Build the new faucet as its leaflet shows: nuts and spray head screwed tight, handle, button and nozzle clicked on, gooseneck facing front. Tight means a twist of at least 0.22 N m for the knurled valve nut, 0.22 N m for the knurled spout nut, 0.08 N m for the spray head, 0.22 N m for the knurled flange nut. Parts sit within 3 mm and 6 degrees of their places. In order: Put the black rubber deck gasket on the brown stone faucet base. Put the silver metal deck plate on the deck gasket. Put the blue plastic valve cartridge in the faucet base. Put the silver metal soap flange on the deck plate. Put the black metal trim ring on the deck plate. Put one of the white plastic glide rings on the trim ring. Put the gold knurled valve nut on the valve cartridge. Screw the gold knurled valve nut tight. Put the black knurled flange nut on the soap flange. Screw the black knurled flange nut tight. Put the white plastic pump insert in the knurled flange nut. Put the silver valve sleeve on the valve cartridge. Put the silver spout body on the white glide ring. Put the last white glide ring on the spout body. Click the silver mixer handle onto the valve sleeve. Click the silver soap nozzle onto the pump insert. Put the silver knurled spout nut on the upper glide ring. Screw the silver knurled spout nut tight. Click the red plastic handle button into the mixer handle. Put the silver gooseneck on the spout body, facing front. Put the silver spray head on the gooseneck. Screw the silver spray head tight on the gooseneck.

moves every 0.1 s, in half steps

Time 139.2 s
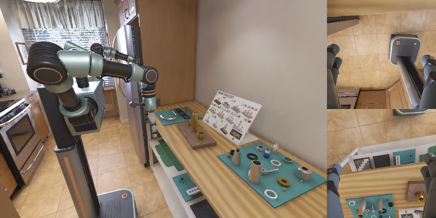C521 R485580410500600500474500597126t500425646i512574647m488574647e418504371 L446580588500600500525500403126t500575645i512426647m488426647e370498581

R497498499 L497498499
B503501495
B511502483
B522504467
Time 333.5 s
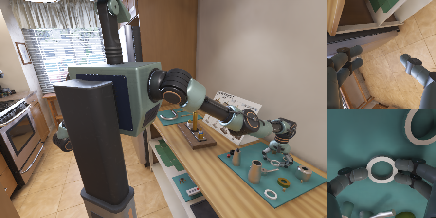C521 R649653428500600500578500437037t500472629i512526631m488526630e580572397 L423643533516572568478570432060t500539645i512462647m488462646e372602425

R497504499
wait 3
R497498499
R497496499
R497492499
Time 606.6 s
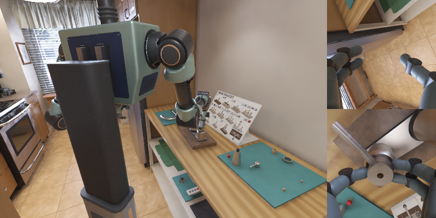C521 R560630488499600500533500594031t500473630i512522631m488520631e527572415 L423612533516572568478570432060t500539645i512462647m488462646e371571425

Rt500497499m500508499
Rt500500499
hold
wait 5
R501500497
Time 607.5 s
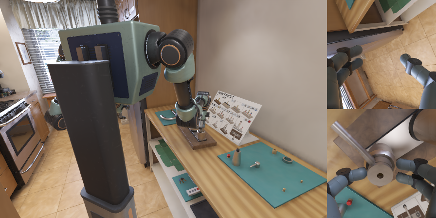C521 R560630488499600500533500594041t500470629i512528631m488529630e527572415 L423612533516572568478570432060t500539645i512462647m488462646e371571425

hold
hold
hold
R500478496500498500500
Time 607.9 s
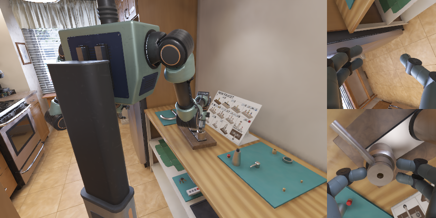C521 R560630488499600500533500594041t500470629i512528631m488529630e527572415 L423612533516572568478570432060t500539645i512462647m488462646e371571425

R502458495500496500500
R510444492499494498500
R517444484497490499500t500501500i500499500m500499500
R540460471497486499500
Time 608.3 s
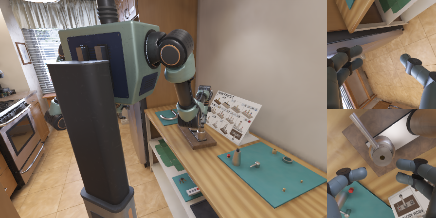C521 R562620487500600500529500596041t500470629i512528631m488529630e529572415 L423612533516572568478570432060t500539645i512462647m488462646e371571425

R560482456500480500500t500502500i500499500m500500501
R569494448500478500500t500504500i500499500m500499500
R573494446500478500500t500502500i500498500m500498500
R571492447500478500500t500502499i500498499m500497499
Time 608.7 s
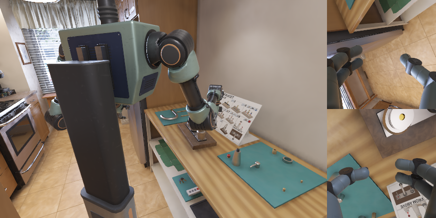C521 R577618476500600500512500599037t500473629i512527631m488527631e541571406 L423612533516572568478570432060t500539645i512462647m488462646e371571425

R569492448500478500500t500501500i500498500m500497500
R568492446500478500500t500501499i500498499m500498499
R568494446500478500500t500500501i500499500m500499500
R564502441500478500500t500501499i500498499m500498499
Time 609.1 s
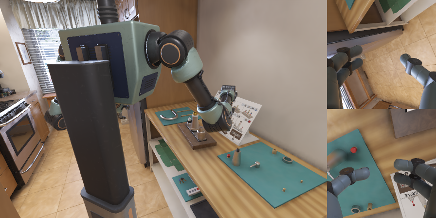C521 R591617465500600500496500600034t500474629i512525630m488525630e553567396 L423612533516572568478570432060t500539645i512462647m488462646e371571425

R558510435500480500500t500499501i500500501m500500501
R552514433500482500500
R548516433500482500500
R550516432500482500500
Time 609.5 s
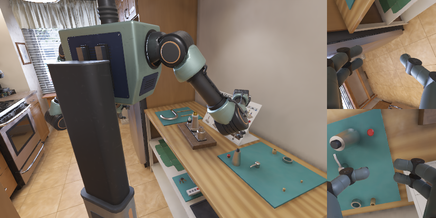C521 R603620451500600500482500598034t500474630i512525631m488525631e561562384 L423612533516572568478570432060t500539645i512462647m488462646e371571425

R552516431500482500500
R552516433500482500500
R551516434500482500500
R552516431500482500500
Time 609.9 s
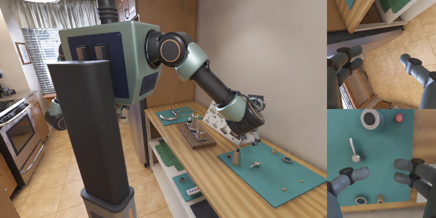C521 R614624437500600500469500595035t500474630i512525631m488525631e568555374 L423612533516572568478570432060t500539645i512462647m488462646e371571425

R550518432500482500500
R538532439500484500500
R526548448499488498500
R513558462501492497500
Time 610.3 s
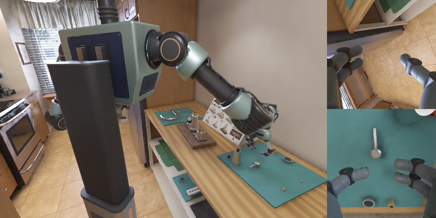C521 R622632425500600499459501591035t500474630i512525631m488525631e570551369 L423611533516572568478570432060t500539645i512462647m488462646e371571425

R505558476
R500546489500498500500
R498530496
R497514499
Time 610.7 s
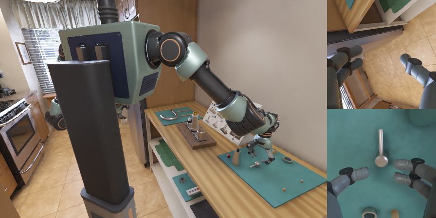C521 R622642423500600500458500591035t500474630i512525631m488525631e568555372 L423612533516572568478570432060t500539645i512462647m488462646e372571426

R497504499
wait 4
R497496499
hold
R497496499
hold
hold
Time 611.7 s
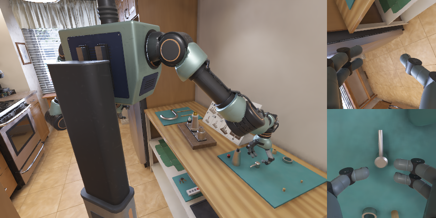C521 R622642423500600500458500591035t500474630i512525631m488525631e567555373 L423612533516572568478570432060t500539645i512462647m488462646e371571425

R497502499
R497508499500502500500
R497514497
R498518494501504497500
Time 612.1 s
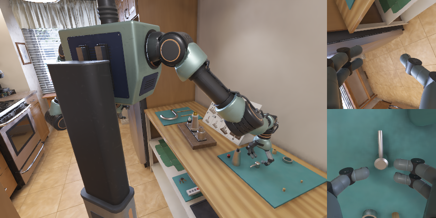C521 R622643423500600500459500591035t500474630i512525631m488525631e567556374 L423612533516572568478570432060t500539645i512462647m488462646e371571426

R498520496
R497520497
R497518499500500500500
R498520501
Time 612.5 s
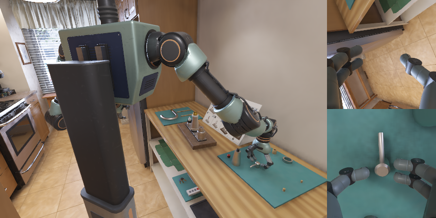C521 R622648423501600500460500592035t500474630i512525631m488525631e565557376 L423612533516572568478570432060t500539645i512462647m488462646e371571426

R498518501
R498514501
R497510499
R497504499
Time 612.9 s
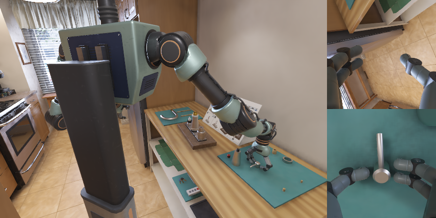C521 R622652423501600500460500592035t500474630i512525631m488525631e565559379 L423612533516572568478570432060t500539645i512462647m488462646e371571426

R497500499
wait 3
R499498498t500501499i500499499m500499499
Rt500504498i500496498m500496498
R499498498t500502499i500498499m500498499
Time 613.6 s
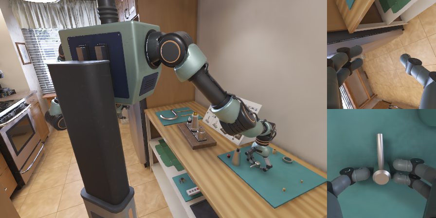C521 R622652423501600500460500592031t500476628i512523630m488524630e565559379 L423612533516572568478570432060t500539645i512462647m488462646e371571425

Rt500504499i500497499m500496499
Rt500507498i500495499m500495499
Rt500499501i500500501m500500501
Rt500501501i500498501m500498501
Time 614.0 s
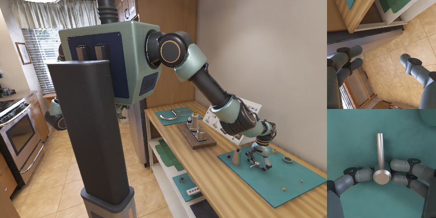C521 R622652423501600500460500592025t500479628i512521630m488521630e565559379 L423612533516572568478570432060t500539645i512462647m488462646e371571425

Rt500501502i500497501m500497501
Rt500503501
Rt500504500i500495500m500495500
Rt500504500i500496500m500495500
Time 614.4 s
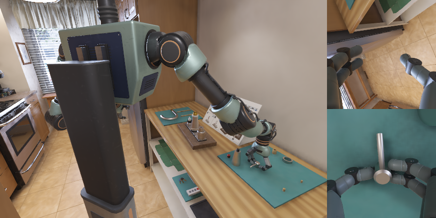C521 R622652423501600500460500592018t500481629i512517630m488517630e565559379 L423612533516572568478570432060t500539645i512462647m488462646e371571425

Ri500496500m500495500
Rt500499500i500500501m500499500
R499498498t500502498i500498499m500498499
Rt500505496i500496497m500496497
Rt500507496i500495497m500495497
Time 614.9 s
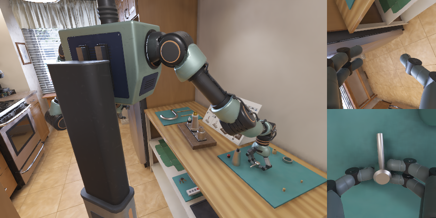C521 R622652423501600500460500592016t500482629i512515630m488515631e565559379 L423612533516572568478570432060t500539645i512462647m488462646e371571425

Rm500495497
Rt500507497i500494497m500493497
Ri500494498
hold
R497494499
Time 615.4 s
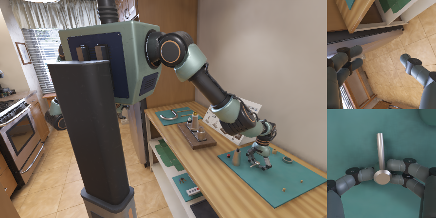C521 R622652423501600500460500592015t500483628i512515630m488515630e565559379 L423612533516572568478570432060t500539645i512462647m488462646e371571425

R497488499
R499482498
R499480498
R498478501
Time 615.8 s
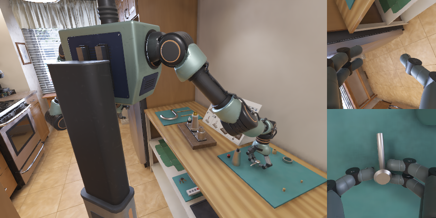C521 R622649423501600500460500592015t500483629i512515630m488515631e565558377 L423612533516572568478570432060t500539645i512462647m488462646e371571425

R497478499
R499478498
R499482498
R497486499
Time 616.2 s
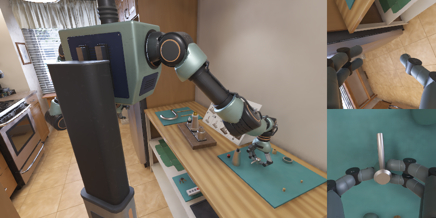C521 R622646423501600500460500592015t500483629i512515630m488515631e566557375 L423612533516572568478570432060t500539645i512462647m488462646e371571425

R498490501
hold
R499496498
hold
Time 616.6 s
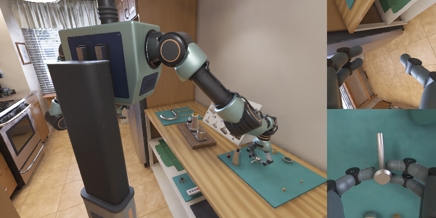C521 R622645423501600500460500592015t500483629i512515630m488515631e566556374 L423612533516572568478570432060t500539645i512462647m488462646e371571425

hold
R497478508503502501500
R494456518504502500500
R490436528507504501500
